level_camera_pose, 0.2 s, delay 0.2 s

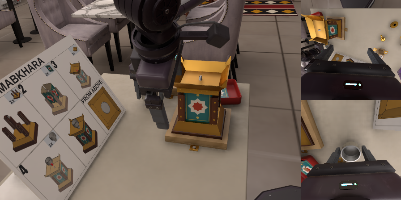R -39 500 832, 0 100 1, -96 0 29, 68. L 15 271 451, 12 91 39, -27 41 -87, 110. Camera 1296, -4 53 85, 100 8 0
R490625458500600501404500529068 L504568363512591539473541413110

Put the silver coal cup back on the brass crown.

R490626458500600501404500529071
